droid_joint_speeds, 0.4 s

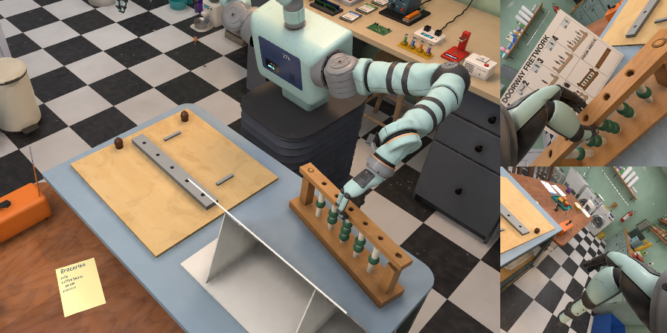R joints 54 139 -19 113 148 -74 40, 411 -374 293, 0 0 -100, 100 0 0, 81, tips 13 -10 103, 18 89 104, 3 90 105. L joints 89 127 -80 102 135 -60 -3, 430 545 144, 1 5 -100, -99 17 0, 29, tips 12 -18 104, 18 -60 105, 3 -60 105. Torso joints 159. Base. Camera 1132 942 993, -50 -53 -69, -75 66 4

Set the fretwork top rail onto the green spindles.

[0.00, 0.00, 0.00, 0.00, 0.00, 0.00, 0.00, 0.00, 0.000, 0.000, 0.000, 0.000, 0.000, 0.000, 0.000, 0.000, 0.000, 0.00, 0.00, -0.02, 0.00, 0.01, 0.03, -0.02, 0.83, 0.000, 0.000, 0.000, 0.000, 0.000, 0.000, 0.000, 0.000, 0.000, 0.000, 0.000, 0.000, 0.000]
